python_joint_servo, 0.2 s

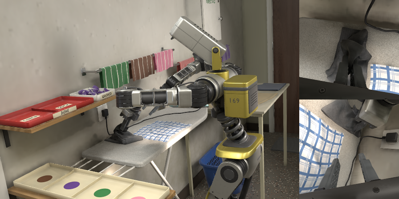R joints 100 39 -105 121 -131 47 -28, 473 -18 1008, 57 48 -67, 51 43 74, 40. L joints 93 33 -102 104 57 -79 74, 531 140 953, 52 15 -84, 0 -98 -18, 7. Torso joints 417. Base. Camera -568 1483 1513, 55 -80 -24, -84 -54 -10
right.servo_j([1.737, 0.674, -1.839, 2.112, -2.278, 0.816, -0.489])
right.gripper.move(0.040)
left.servo_j([1.631, 0.576, -1.785, 1.813, 0.995, -1.386, 1.295])
left.gripper.move(0.007)
torso.move(0.417)
base.move(0.000, 0.000, 0.000)

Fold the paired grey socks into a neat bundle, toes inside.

right.servo_j([1.734, 0.674, -1.840, 2.112, -2.281, 0.815, -0.489])
left.servo_j([1.601, 0.548, -1.792, 1.742, 0.985, -1.359, 1.270])
